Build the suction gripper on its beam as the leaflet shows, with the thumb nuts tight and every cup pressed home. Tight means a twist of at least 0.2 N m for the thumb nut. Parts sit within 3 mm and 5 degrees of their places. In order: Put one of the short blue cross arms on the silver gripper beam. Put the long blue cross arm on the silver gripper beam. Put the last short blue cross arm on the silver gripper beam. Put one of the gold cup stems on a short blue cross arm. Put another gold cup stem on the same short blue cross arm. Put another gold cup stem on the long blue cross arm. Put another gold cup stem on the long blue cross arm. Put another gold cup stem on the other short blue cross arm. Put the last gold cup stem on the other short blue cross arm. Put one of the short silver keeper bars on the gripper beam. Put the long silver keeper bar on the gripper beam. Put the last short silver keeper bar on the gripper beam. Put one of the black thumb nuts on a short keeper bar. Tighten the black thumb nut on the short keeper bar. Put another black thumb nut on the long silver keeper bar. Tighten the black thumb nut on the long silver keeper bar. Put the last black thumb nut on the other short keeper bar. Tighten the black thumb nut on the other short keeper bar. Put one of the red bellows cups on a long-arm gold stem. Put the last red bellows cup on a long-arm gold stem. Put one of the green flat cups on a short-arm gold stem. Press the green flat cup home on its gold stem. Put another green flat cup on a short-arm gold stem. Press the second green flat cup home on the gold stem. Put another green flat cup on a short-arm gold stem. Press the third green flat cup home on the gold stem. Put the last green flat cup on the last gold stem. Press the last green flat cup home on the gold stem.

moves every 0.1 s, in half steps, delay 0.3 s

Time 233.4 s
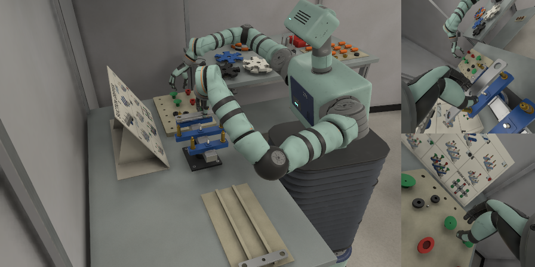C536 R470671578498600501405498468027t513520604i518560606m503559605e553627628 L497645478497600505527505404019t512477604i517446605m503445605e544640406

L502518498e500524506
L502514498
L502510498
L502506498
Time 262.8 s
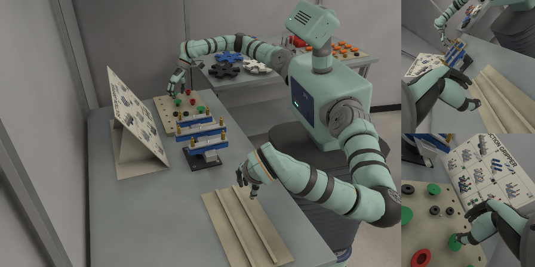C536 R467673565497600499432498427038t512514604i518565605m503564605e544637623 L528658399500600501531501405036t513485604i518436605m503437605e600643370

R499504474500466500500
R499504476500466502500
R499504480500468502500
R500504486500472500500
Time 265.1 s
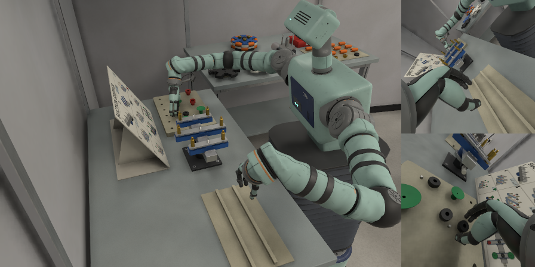C536 R465688549498600498483498402038t512514604i518565605m503564605e532652610 L528658400500600501531501405036t513485604i518436605m503437605e600643370

R502498502
hold
hold
Rt501507500i500495500m500496501
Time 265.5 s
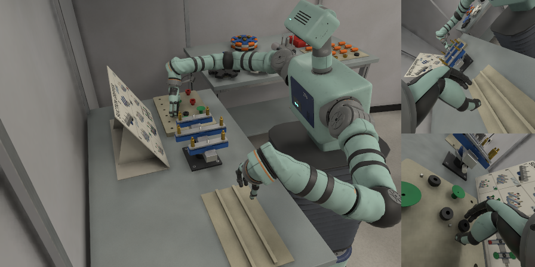C536 R465689549498600498483498402038t512514604i518565605m503564605e532653609 L528659400500600501531501405036t513485604i518436605m503437605e600643370

Rt501508500i500496500
Rt501508500i500496500
Rt501507500i500496500m500495500
Ri500496500m500495499
Ri500496500m500495499
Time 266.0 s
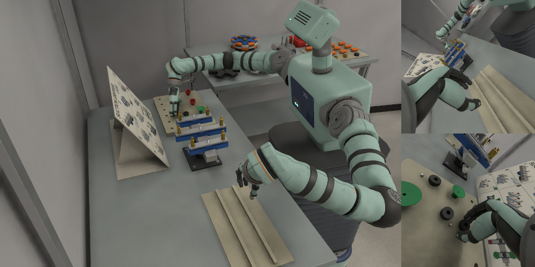C536 R465689549498600498483498402029t513520605i518561605m503561606e532653610 L528658400500600501531501405036t513485604i518436605m503437605e600643370

Rt500502500i500495500m500496499
Rt500504499m500495499
Rt500506498i500495499
Rt500507498i500493498m501495499
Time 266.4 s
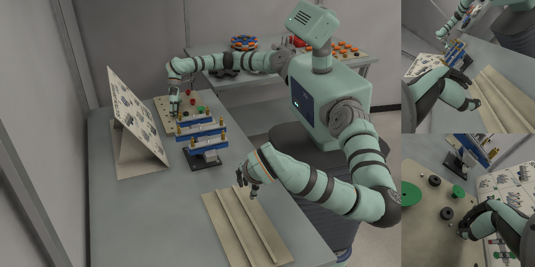C536 R465689549498600498483498402021t514523605i518558606m503557605e532653610 L528658400500600501531501405036t513485604i518436605m503437605e600643370

Rt500509498
Rt500511498i500493498
R502496500
R502492500
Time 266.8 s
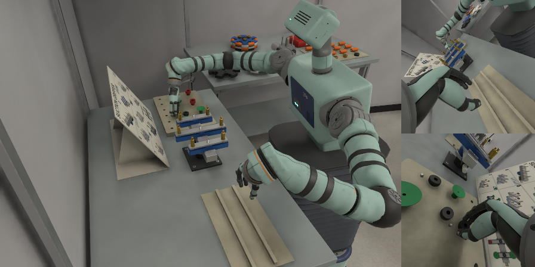C536 R465689549498600498483498402019t514523605i518555605m504555606e532653610 L528659400500600501531501405036t513485604i518436605m503437605e600643370

R502488500
R502482500
R504480500
R504472502
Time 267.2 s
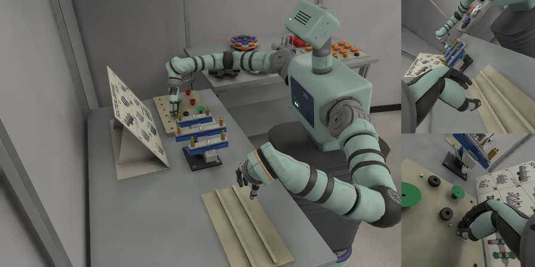C536 R465688549498600498483498402019t513523605i519555605m504555606e532652610 L528658400500600501531501405036t513485604i518436605m503437605e600643370

R502464502
R502452502
R502440502
R502428502
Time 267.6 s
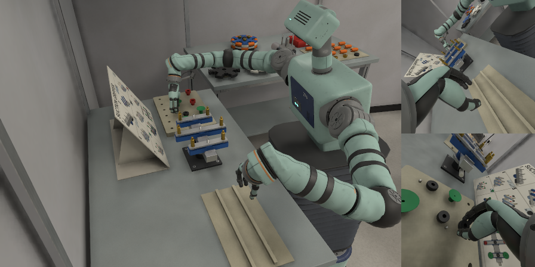C536 R465684549498600498483498402019t513523605i519555605m504555606e532650610 L528658400500600501531501405036t513485604i518436605m503437605e600643370

R502418500
R502414500
R504412498
R510414486
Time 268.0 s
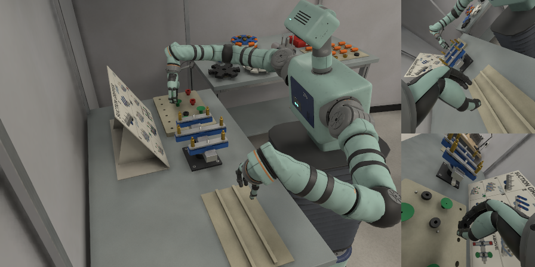C536 R465670549498600498483498402019t513523605i519555605m504555606e530644610 L528658400500600501531501405036t513485604i518436605m503437605e600643370

R515418472500498500500
R519436457500488500500
R523458447500478500500
R528478433500472500500
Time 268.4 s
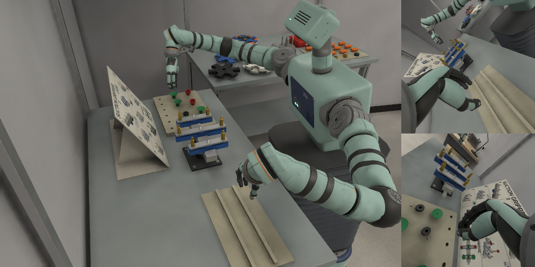C536 R466652547498600498483498402019t513523605i519555605m504555606e528635608 L528658400500600501531501405036t513485604i518436605m503437605e600643370

R534490421500470502500
R540494413500470502500
R544494409500470500500
R544496411500470500500
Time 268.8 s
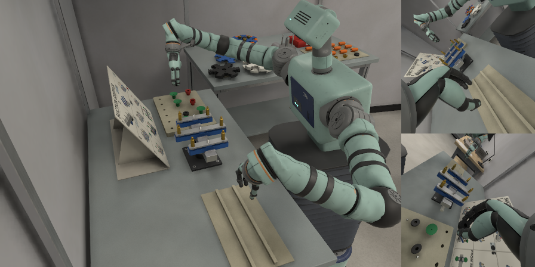C536 R472644531498600499503499400019t513523605i519555605m504555606e522631598 L528659400500600501531501405036t513485604i518436605m503437605e600643370

R542498413500470500500
R542498413500470500500
R540498413500470502500
R538500413500470502500
